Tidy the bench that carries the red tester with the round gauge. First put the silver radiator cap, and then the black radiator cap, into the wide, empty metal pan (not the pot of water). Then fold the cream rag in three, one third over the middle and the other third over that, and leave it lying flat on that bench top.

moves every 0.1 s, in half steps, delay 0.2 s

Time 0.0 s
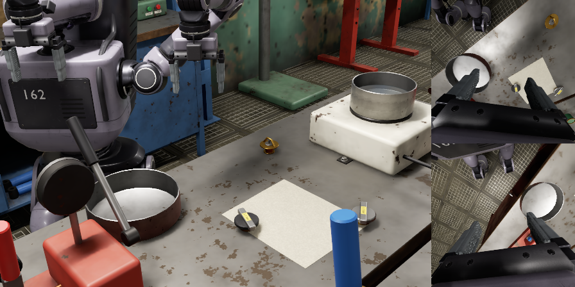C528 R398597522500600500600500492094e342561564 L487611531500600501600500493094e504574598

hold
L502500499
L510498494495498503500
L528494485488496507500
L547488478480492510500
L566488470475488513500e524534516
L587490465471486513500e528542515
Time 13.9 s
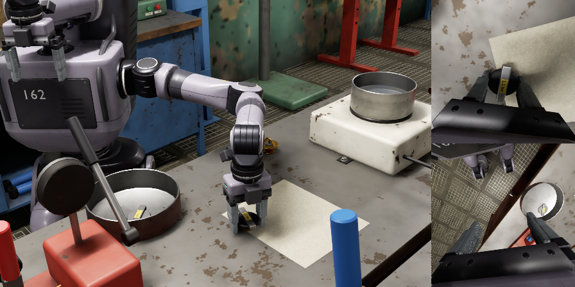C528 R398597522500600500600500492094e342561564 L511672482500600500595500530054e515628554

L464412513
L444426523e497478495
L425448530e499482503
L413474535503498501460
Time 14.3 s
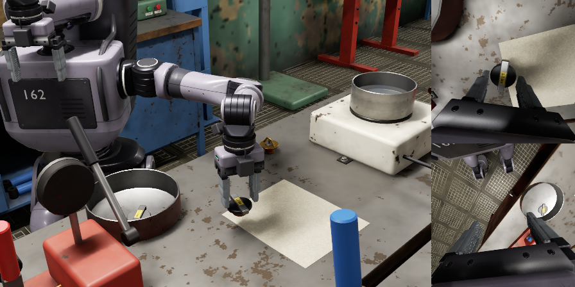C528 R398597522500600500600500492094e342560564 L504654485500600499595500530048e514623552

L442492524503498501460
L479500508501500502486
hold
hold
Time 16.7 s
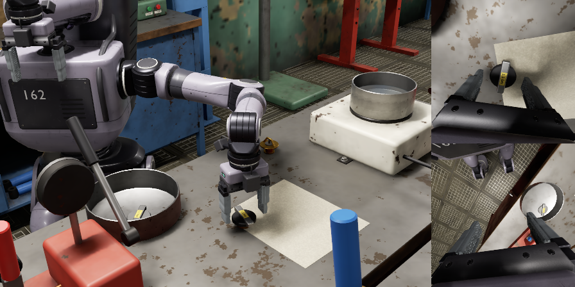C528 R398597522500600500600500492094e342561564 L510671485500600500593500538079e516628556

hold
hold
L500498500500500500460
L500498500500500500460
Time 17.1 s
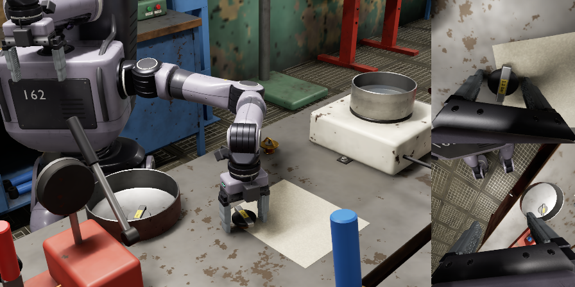C528 R398597522500600500600500492094e342561564 L510675485500600500593500538079e516629556

L500500500500500500460
hold
L500500500500500500460
L500500500500500500490
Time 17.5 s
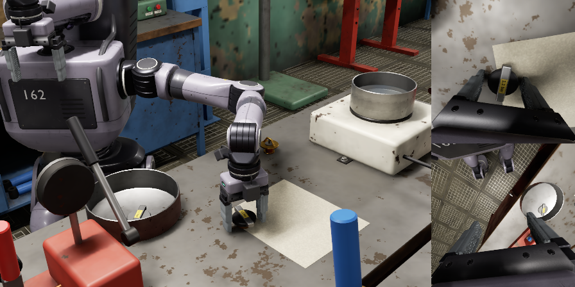C528 R398597522500600500600500492094e342561564 L510674485500600500593500538055e516629556

L500496500500500500490
L496472500500500500490
L490444504
L481422507
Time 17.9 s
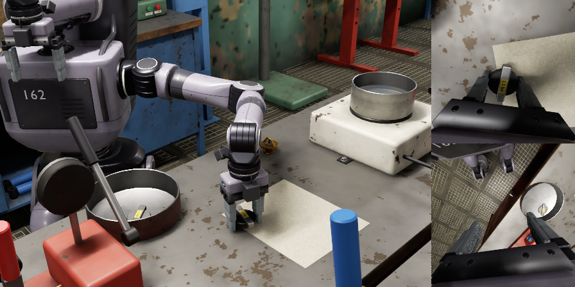C528 R398597522500600500600500492094e342561564 L510673485500600501593500538054e516628556

L473412510e497474492
L456418516
L437434523
L419460529500502500500
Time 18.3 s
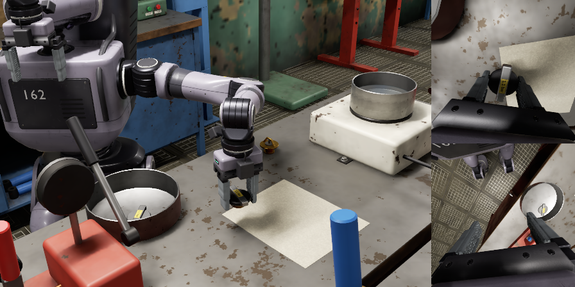C528 R398597522500600500600500492094e342560564 L505656487500600500593500538054e515624554

L410480533
L406494535501502502500
Re500502500 L405500536e494496490
Re500504500 L405502536502502503500e492486486
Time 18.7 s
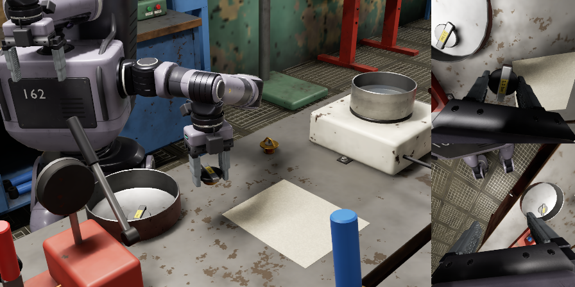C528 R398597522500600500600500492094e342560564 L487648493501600499593499537054e514623553

L403502534501504502500e488488481
L403502534e480484472
L405504536503502501500e478482469
L411510534502502503500e475486468
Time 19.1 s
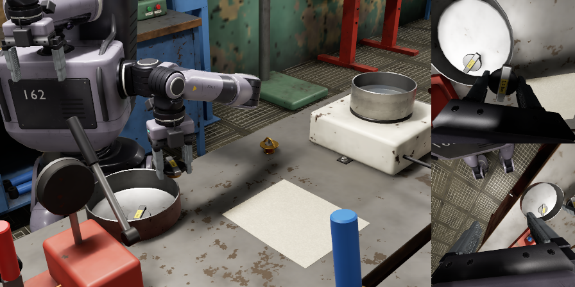C528 R398597522500600500600500492094e342561564 L466648501501600499594499535054e511620549

L417518530
L430530524
L446536519
L471524511
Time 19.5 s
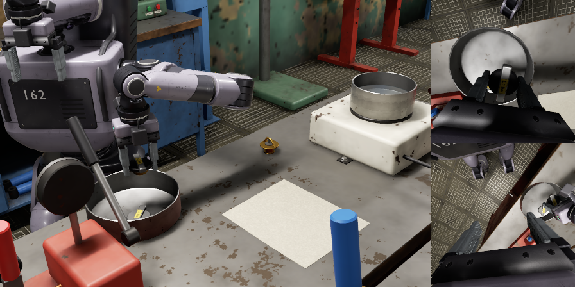C528 R398597522500600500600500492094e342561564 L447651507500600500594500534054e506619542

L490508504
hold
hold
L503522501
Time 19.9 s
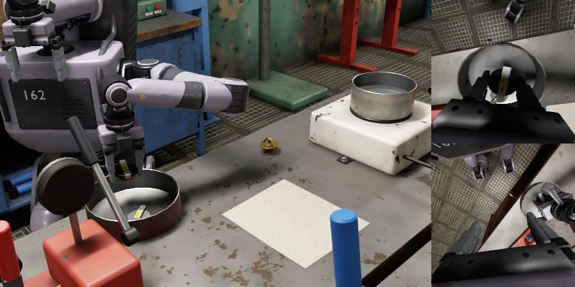C528 R398597522500600500600500492094e342561564 L442656509500600500594500534054e505620540

L504546502
L503552501
L503546501
L502540499
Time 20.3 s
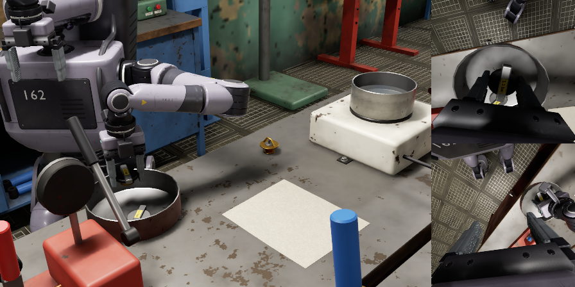C528 R398597522500600500600500492094e342561564 L442662510500600500594500534054e506623541

L500534500
L500530500
L500526500
L500514500
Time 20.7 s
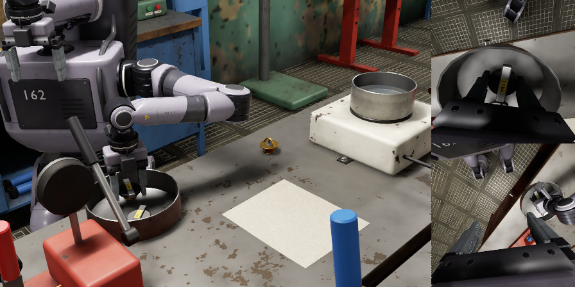C528 R398597522500600500600500492094e342561564 L443671509500600500594500534054e507627542

L500504500
hold
hold
L500500500500500500525
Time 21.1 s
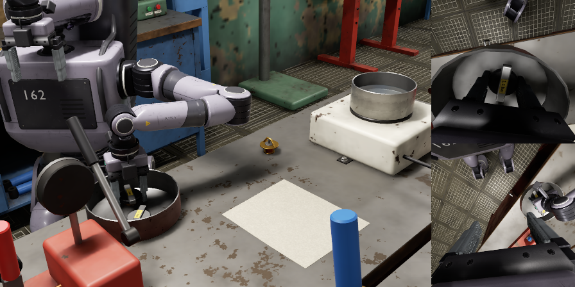C528 R398597522500600500600500492094e342561564 L443674509500600500594500534054e507627542

hold
hold
hold
hold
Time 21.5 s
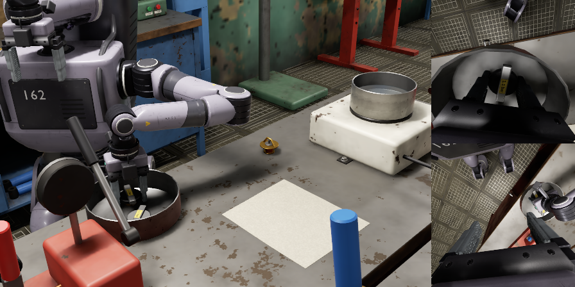C528 R398597522500600500600500492094e342561564 L443674509500600500594500534054e507627542

hold
L500494500
L500470500
L500442500
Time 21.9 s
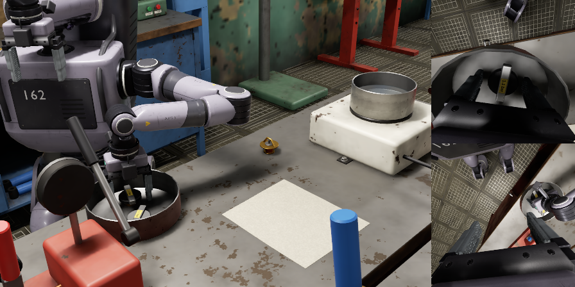C528 R398597522500600500600500492094e342561564 L443674509500600500594500534079e507627542

L503418498
L511410495502500499500
L534420483502496499500e504468507
L561442469502490496500e515466521
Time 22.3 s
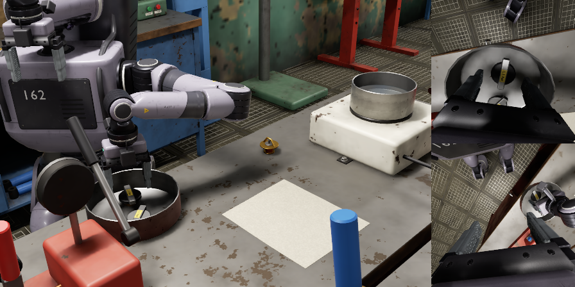C528 R398597522500600500600500492094e342561564 L443659509500600500594500534079e506622541

L581470459502486496500e520476528
L589490454501486494500e519492526
L593500452501486494500e515502521
L593502452501484494500e511504514
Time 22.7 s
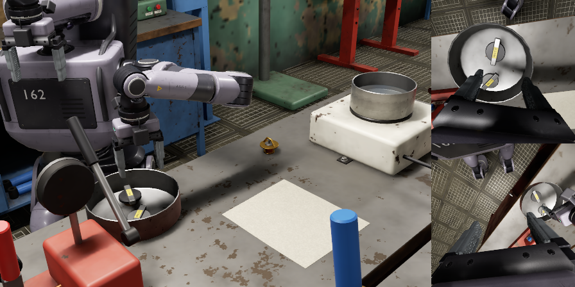C528 R398597522500600499600500492094e342561564 L457649502502600502591498541079e509617546

L594502454503484493500e505500508
L593502452501486494500
L593500452501486494500
L594502454501486494500
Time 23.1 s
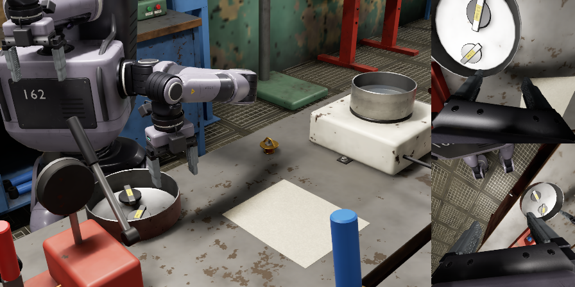C528 R398597522500600499600500492094e342562564 L478649492505600504586494551079e511617548

L591504453501486494500
L591506453502486492500
L585516454500486493500
L575530461500488496500
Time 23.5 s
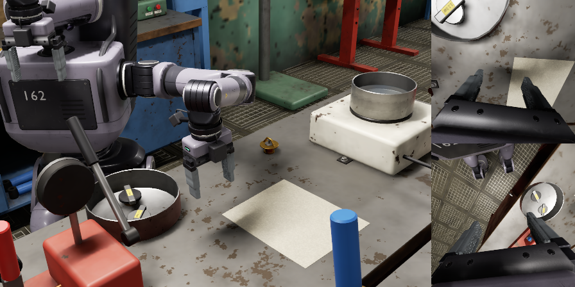C528 R398597522500600499600500492094e342562564 L498649482507600507579490560079e508617545

L562548466
L549562472e489510486
L538566478
L530558484
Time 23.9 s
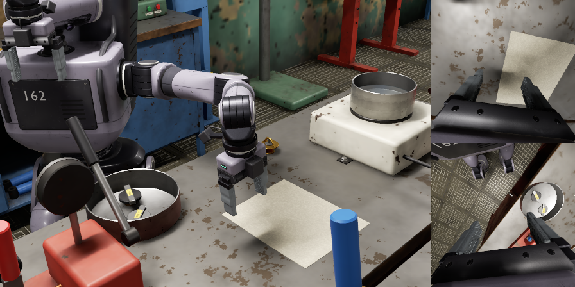C528 R398597522500600499600500492094e342561564 L514656475508599508575488565079e505618540

L517534489501500497500
hold
L499500498
hold
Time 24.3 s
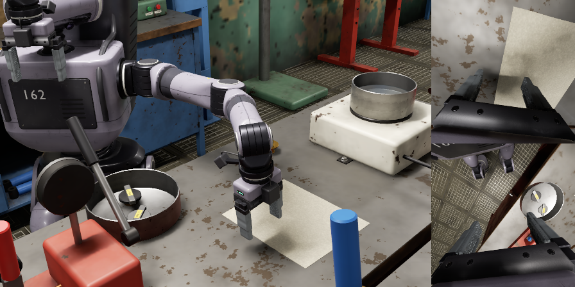C528 R398597522500600500600500492094e342561564 L519666472509599509575488565079e503620538

L500504500500500500460
L500520500500498500460
L501536497500498500460
L502536499
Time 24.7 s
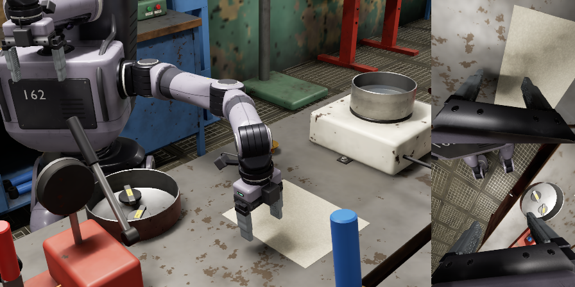C528 R398597522500600500600500492094e342561564 L519666472509599508575487565079e503621538

L500528500498500501462
L500522500
L500520500
L500514500
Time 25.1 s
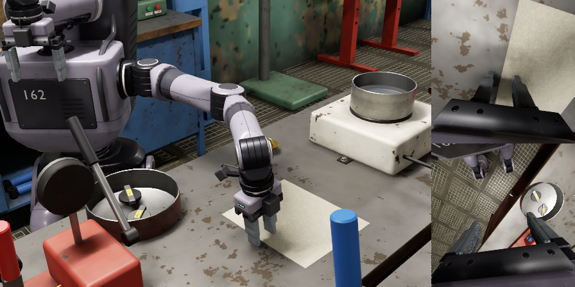C528 R398597522500600500600500492094e342561564 L519674472509599508574488566039e504624538

hold
hold
hold
hold
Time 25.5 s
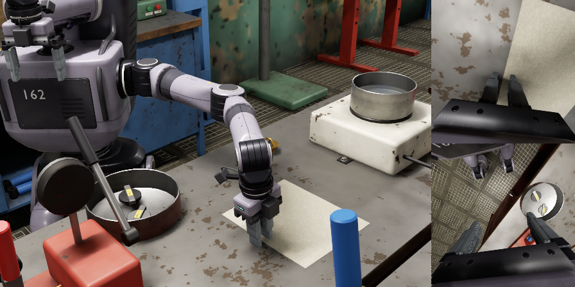C528 R398597523500600499600500492094e342561564 L519674471508599507574489566023e504624538

hold
L510508508
L515504512
L521500518
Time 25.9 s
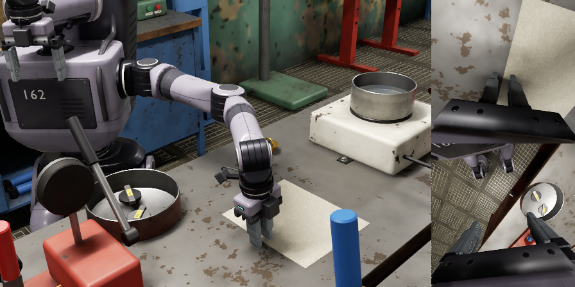C528 R398597523500600499600500492094e342561564 L519674471508599507574490566024e504624539

L523494519
L518486514
L516480514
L516482514
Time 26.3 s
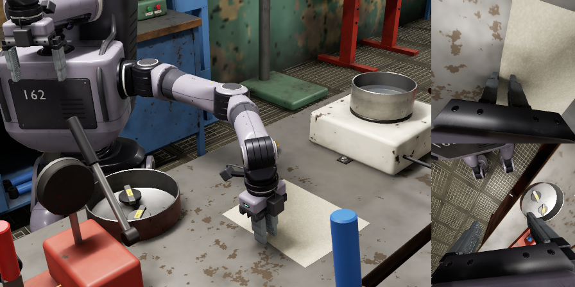C528 R398597522500600500600500492094e342561564 L522674474508599508574488566023e506624541

L517484516
L516488514498500501500
L512492511497500502500
L509498506496500505500
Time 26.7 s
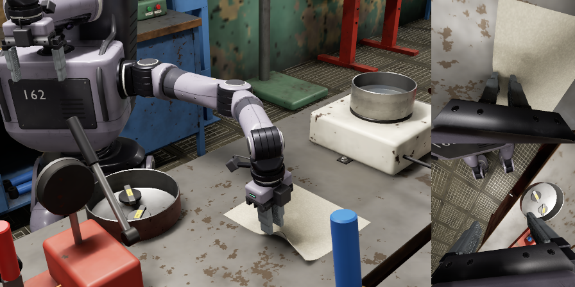C528 R398597522500600500600500492094e342561564 L526670478509599508574488566023e509623545

L504502502496500505500
L504506502496498505500
L501508502
L500506500498500501500
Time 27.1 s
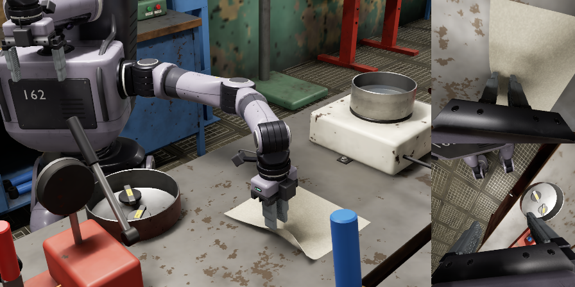C528 R398597522500600500600500492094e342561564 L527670479506600505574493567023e510623547

hold
L500500500
hold
hold
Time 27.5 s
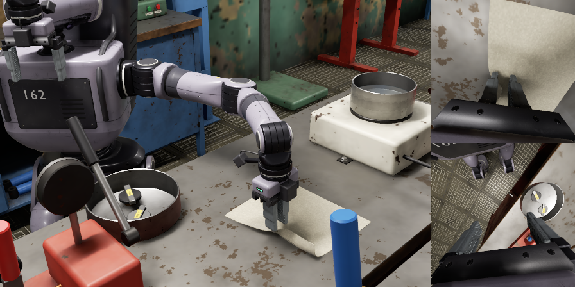C528 R398597522500600500600500492094e342561564 L527671479504600503574494567023e511623548

hold
hold
hold
hold
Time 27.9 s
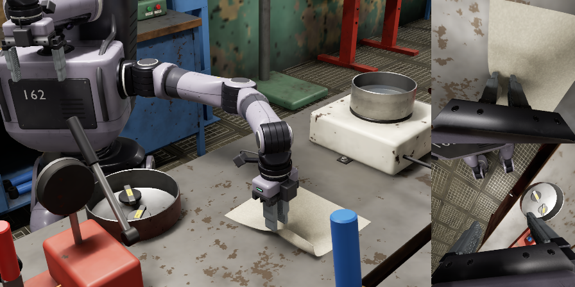C528 R398597522500600500600500492094e342561564 L527671479504600504574494567023e511623548

L491502494502500499500
L484504486503500498500
L481506484504502495500
L482506486504504495500
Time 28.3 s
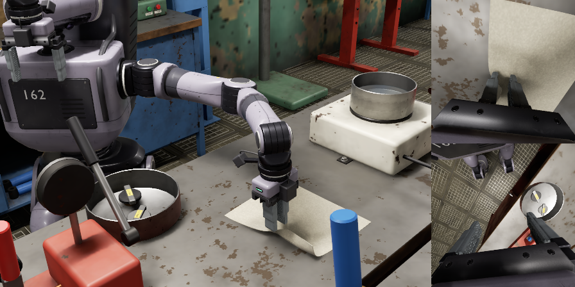C528 R398597523500600499600500492094e342561564 L526671478505600504574493567023e509623545

L482506486504504495500
L482506486504504495500
L482506486
L483502487
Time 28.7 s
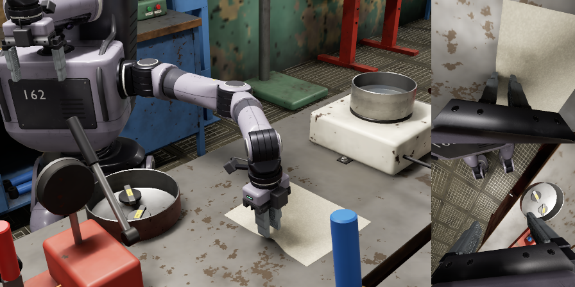C528 R398597522500600499600500492094e342561564 L522672475509599507575489565023e506624541

hold
hold
L500500500
hold
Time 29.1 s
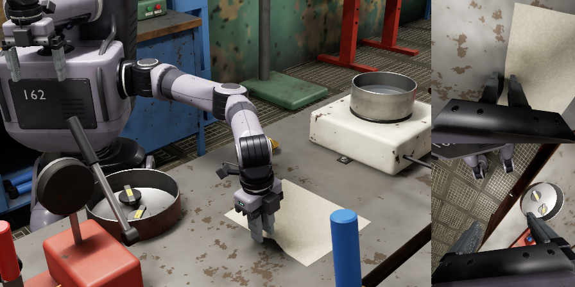C528 R398597522500600500600500492094e342561564 L519672472510599508576488564023e505624540

L502502499500498500512
L509504504497490502500
L514508508493482504500
L515510509495482503500
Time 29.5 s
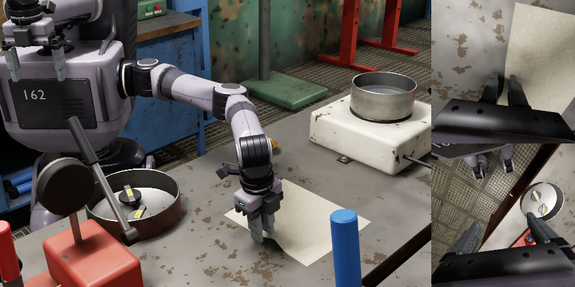C528 R398597522500600500600500492094e342561564 L520673472509599508575488565023e505624540

L511510510497488502500
L508506509
L511502510
L512502509
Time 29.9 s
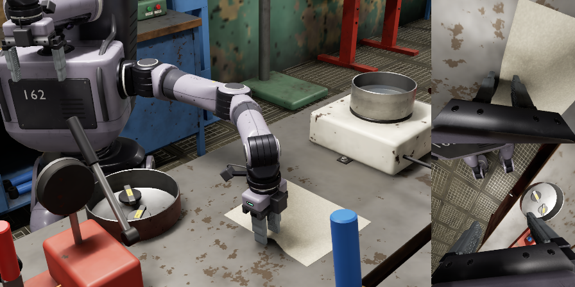C528 R398597522500600500600500492094e342561564 L522675474506600505567492573035e508625543

L512500509
L514494510502504499500
L512486509500508500500
L512482509500512500500
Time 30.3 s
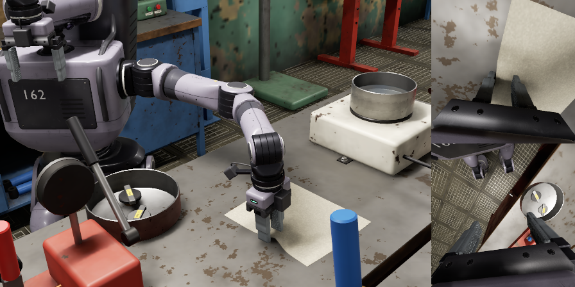C528 R398597522500600500600500492094e342561564 L525674476506600505568492573035e509625545

L512482509500512500500
L512484509501510502500
L511486507499508503500
L508496505e503492505
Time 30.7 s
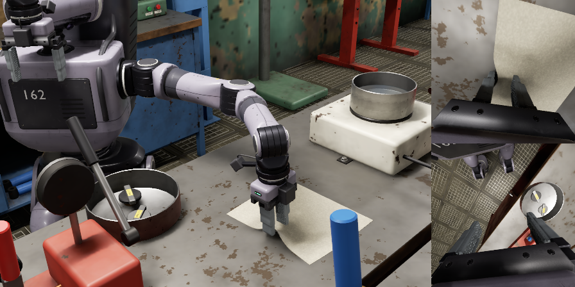C528 R398597522500600500600500492094e342561564 L528671479506600504574492567035e510624547

L502508503499502503500
L500508500499502503500
hold
L500500500
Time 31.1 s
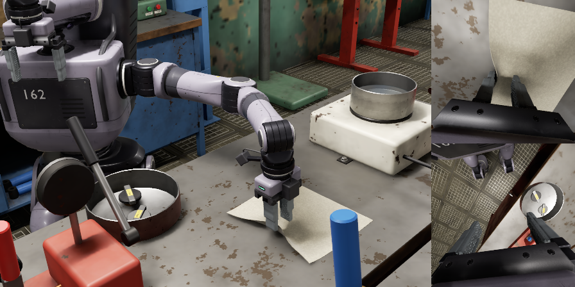C528 R398597522500600500600500492094e342561564 L529671480504600504576494565035e511623548

hold
L500500500500500500464
hold
hold
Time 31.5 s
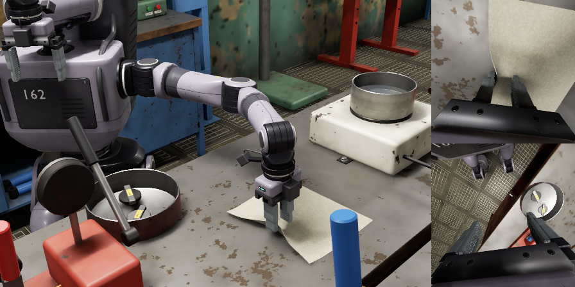C528 R398597522500600500600500492094e342561564 L529671479504600504576495565035e511623548

hold
hold
hold
L501498502498500501500
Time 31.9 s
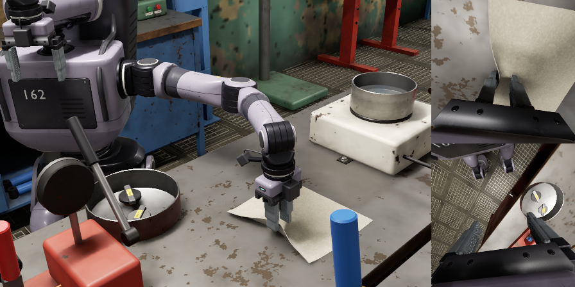C528 R398597522500600500600500492094e342561564 L529671479504600504576495565002e511623548

L506484506494500506500
L512470509490498511500
L512472509490498514500
L510480508490498514500
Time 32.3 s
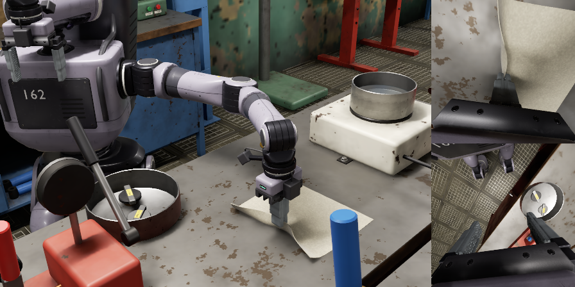C528 R398597522500600500600500492094e342561564 L530668480501600501576499565002e512622550

L509488506488500515500
L508492505487500513500
L506494506488500515500
L507496507488500515500
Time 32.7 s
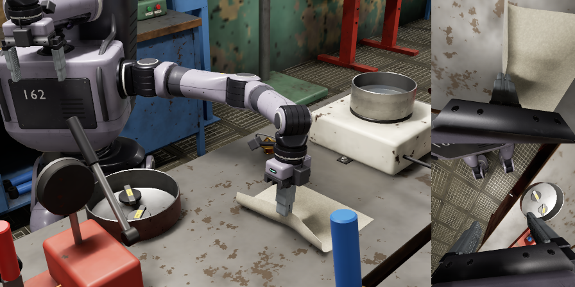C528 R398597522500600500600500492094e342561564 L532664482490599492575513565002e515622555

L509498506488500515500
L510500508488500515500
L510500508487500513500
L510502508487500513500
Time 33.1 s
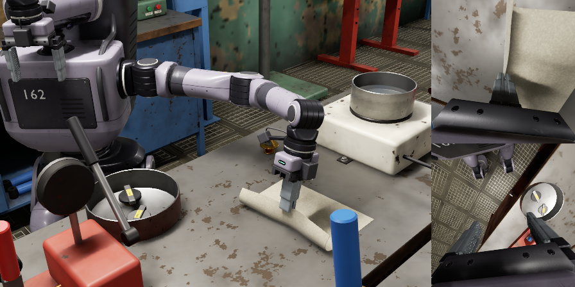C528 R398597522500600500600500492094e342561564 L533664483480596483573527563002e517623559

L511508510488500515500
L515512512490500514500
L519522516
L521528518
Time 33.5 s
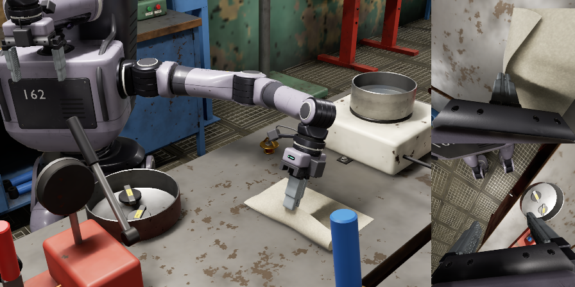C528 R398597522500600500600500492094e342561564 L536665485470592474569540560002e519625564

L515520512
hold
hold
hold
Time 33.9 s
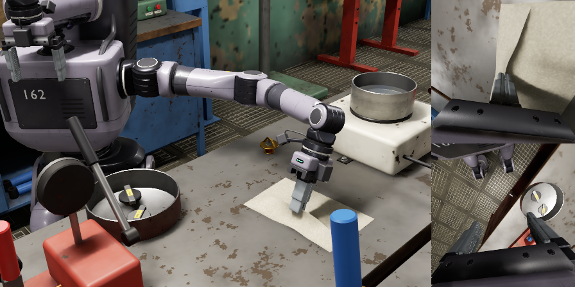C528 R398597522500600500600500492094e342561564 L539670488468591473569542559002e520625565

hold
hold
L500500500500500500522
hold
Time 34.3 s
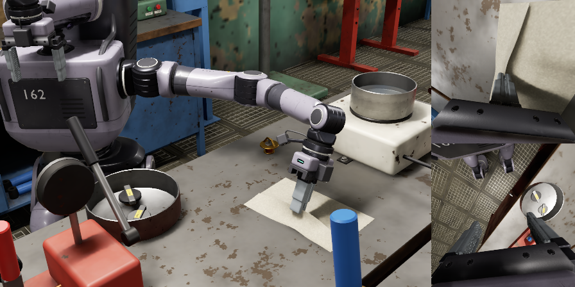C528 R398597522500600500600500492094e342561564 L539670488468591473569542559002e520625565

hold
hold
hold
hold
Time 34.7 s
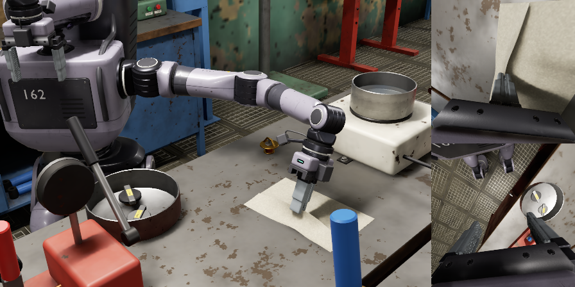C528 R398597522500600500600500492094e342561564 L539670488468591473569542559024e520625565

L501498502
L511494510
L524486520
L535472530504500495500
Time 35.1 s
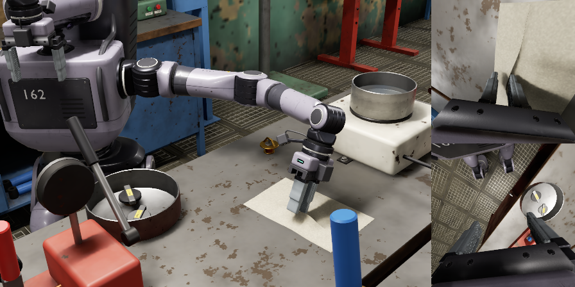C528 R398597522500600500600500492094e342561564 L540669489468591473569542559024e520625565

L541464536509500488500
L543474539514500484500
L546492544516500481500
L546506547520500478500
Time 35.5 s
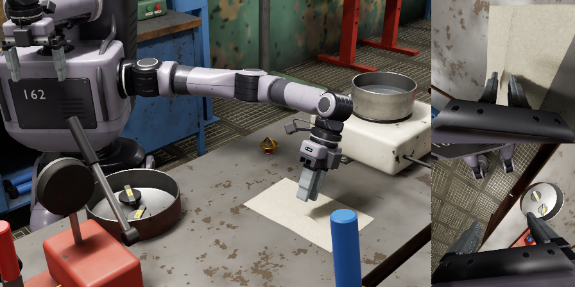C528 R398597522500600500600500492094e342561564 L548663496474594477571535561024e520623566

L548514550520500478500
L543514546516500481500
L535512537514500484500
L519506519508500490500
